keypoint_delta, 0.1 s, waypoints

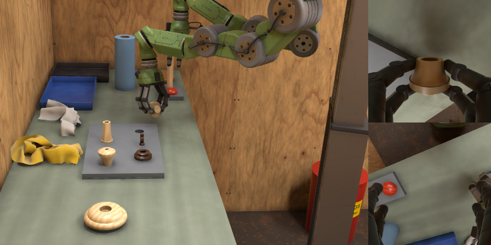R 4 519 1907, 0 100 0, -24 0 -97, 126, tips 18 -74 147, 18 74 147, -18 74 147, -18 -74 147. L -79 668 1749, 14 97 -19, 79 1 62, 35, tips 19 25 146, 18 -25 146, -18 -21 145, -18 21 146. Base. Camera 735, 2 38 93, 100 -4 0

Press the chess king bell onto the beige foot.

R500499498500501501500501501 L498488495493499488516500507t500490497i500513496m500507498r500493498 B500500500
